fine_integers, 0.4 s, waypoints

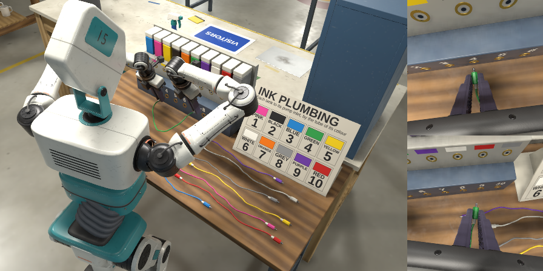R 464 -185 149, 32 -20 -93, -53 -85 0, 13. L 578 40 63, 35 -11 -93, -29 -96 0, 13. Base. Camera -601 -587 1071, 69 24 -69, 35 -94 3
46428,-18518,14930,28716,-8227,5603,1252,57803,4046,6258,29997,-4519,5688,1282,0,0,0

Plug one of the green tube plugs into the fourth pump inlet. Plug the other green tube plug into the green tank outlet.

46380,-18977,14953,28682,-8252,5568,0,58447,3693,6054,29944,-4485,5770,0,-1,1,-4
